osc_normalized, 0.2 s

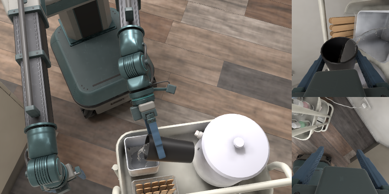R 718 -323 759, 0 0 -100, 0 -100 0, 80. L 772 -52 890, 88 -12 -45, -45 5 -89, 69. Camera 919 -165 1707, -34 17 -92, 44 90 0

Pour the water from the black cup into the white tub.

[0.000, 0.000, 0.000, 0.000, 0.000, 0.000, -1.00, -0.001, -0.002, -0.002, 0.019, -0.002, -0.009, -0.58]
